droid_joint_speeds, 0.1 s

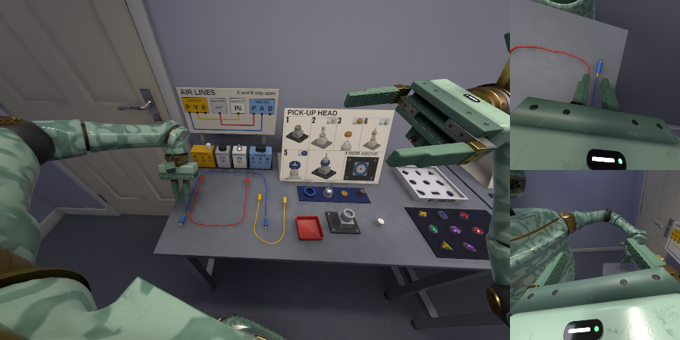R joints 61 21 -22 103 -84 100 -75, 396 -45 452, -43 90 -7, 89 44 11, 110. L joints 92 66 -108 92 -106 105 -171, 380 385 87, -44 -16 -88, -33 94 0, 22. Torso joints 312. Base. Camera 152 29 570, 65 25 -71, 36 -93 0

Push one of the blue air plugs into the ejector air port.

[0.00, 0.00, 0.00, 0.00, 0.00, 0.00, 0.00, 0.00, -0.02, -0.01, 0.01, -0.01, 0.00, -0.02, 0.00, 0.80, 0.000, 0.000, 0.000, 0.00]
